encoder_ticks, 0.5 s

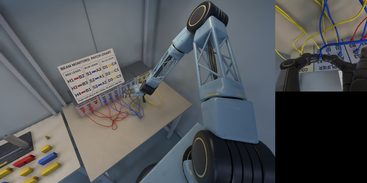R joints 50 68 30 117 14 -39 -125, 708 -246 135, 61 -17 -77, 39 92 10, 6, tips 0 -17 158, 30 123 159, 0 12 160, -30 117 164. Torso joints 816. Camera 142 217 952, 51 -42 -75, -64 -77 0
2613,2821,2389,3376,2204,1603,625,6,0,-17,158,30,123,159,0,12,160,-30,117,164,816

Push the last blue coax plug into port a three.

2665,2889,2398,3188,1951,1860,603,0,0,-2,148,30,123,159,0,-13,142,-30,119,163,815
